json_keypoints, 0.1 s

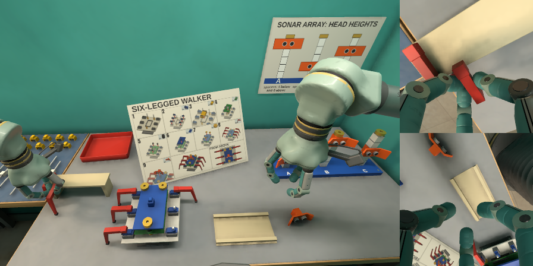R 348 -288 225, 0 0 -100, -34 94 0, 31, tips 0 -23 147, 20 11 147, -20 12 147. L 576 346 82, 9 -2 -100, -18 -98 0, 7, tips 0 17 146, 8 -6 144, -4 -6 144. Base. Head -13 38. Camera 110 -20 602, 76 -18 -62, -23 -97 0
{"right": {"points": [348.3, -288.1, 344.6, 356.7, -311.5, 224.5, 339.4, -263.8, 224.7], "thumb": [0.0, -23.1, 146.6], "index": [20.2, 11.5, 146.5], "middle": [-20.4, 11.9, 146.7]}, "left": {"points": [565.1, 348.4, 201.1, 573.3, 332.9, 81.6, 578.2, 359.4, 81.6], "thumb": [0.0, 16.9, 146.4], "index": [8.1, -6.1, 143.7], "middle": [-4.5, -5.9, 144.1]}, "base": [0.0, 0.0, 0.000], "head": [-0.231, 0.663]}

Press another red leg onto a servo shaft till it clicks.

{"right": {"points": [348.2, -288.2, 344.7, 356.6, -311.5, 224.6, 339.4, -263.9, 224.9], "thumb": [0.0, -22.7, 146.2], "index": [20.4, 11.5, 146.5], "middle": [-20.2, 12.0, 146.7]}, "left": {"points": [560.5, 335.5, 232.1, 569.7, 323.3, 112.7, 572.3, 343.2, 112.5], "thumb": [0.0, 3.8, 139.7], "index": [-1.5, 0.8, 137.3], "middle": [5.5, 3.4, 136.6]}, "base": [0.0, 0.1, 0.000], "head": [-0.233, 0.663]}
